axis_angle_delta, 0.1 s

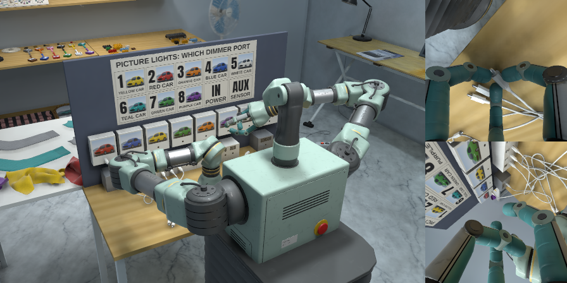R 482 -140 260, 59 64 -49, -80 43 -41, 28, tips 0 28 103, 16 10 147, -17 10 146. L 362 13 22, 0 0 -100, 31 95 0, 15, tips 0 17 132, 13 -8 131, -12 -7 131. Base. Camera -667 623 924, 76 -45 -47, -51 -86 0

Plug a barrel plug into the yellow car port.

right position: 0.0 0.1 0.0; rotation: 0.11 0.07 0.99 0.3; gripper: 2.9; thumb: 0.0 0.0 -0.1; index: 0.0 0.0 0.0; middle: 0.0 0.0 0.0
left position: 0.1 0.1 0.4; rotation: 0.09 0.07 -0.99 0.5; gripper: 1.2; thumb: 0.0 -0.2 -0.1; index: -0.1 0.2 -0.1; middle: 0.0 0.1 0.0
base: 0.0 0.0 0.0
